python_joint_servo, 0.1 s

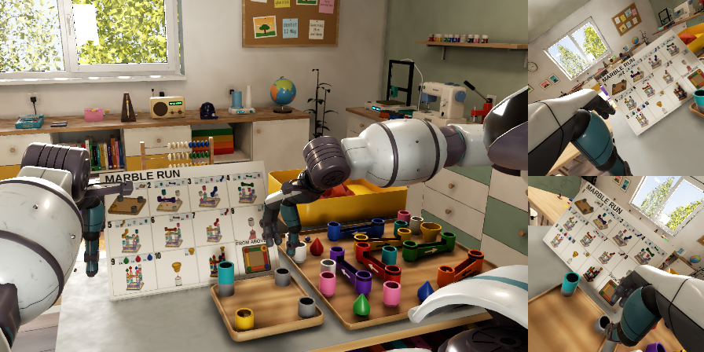R joints 139 30 -96 107 64 -76 77, 781 33 123, 0 1 -100, 100 8 0, 45, tips 22 25 153, 33 91 155, 9 91 154. L joints 116 74 -63 101 81 -59 12, 807 445 204, 20 -6 -98, -94 26 -21, 119, tips 22 14 152, 30 -130 154, 6 -130 154. Torso joints 271. Camera -97 578 604, 83 -47 -29, -49 -87 1
right.servo_j([2.419, 0.521, -1.683, 1.863, 1.110, -1.326, 1.350])
right.gripper.move(0.045)
right.move_thumb(0.022, 0.025, 0.153)
right.move_index(0.033, 0.091, 0.155)
right.move_middle(0.009, 0.091, 0.154)
left.servo_j([2.025, 1.287, -1.091, 1.755, 1.412, -1.037, 0.211])
left.gripper.move(0.119)
left.move_thumb(0.022, 0.014, 0.152)
left.move_index(0.030, -0.130, 0.154)
left.move_middle(0.006, -0.130, 0.154)
torso.move(0.271)

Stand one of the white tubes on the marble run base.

right.servo_j([2.418, 0.627, -1.698, 1.943, 1.092, -1.366, 1.406])
right.move_thumb(0.022, 0.026, 0.153)
right.move_index(0.034, 0.091, 0.155)
right.move_middle(0.009, 0.090, 0.154)
left.servo_j([2.024, 1.286, -1.092, 1.755, 1.411, -1.037, 0.211])
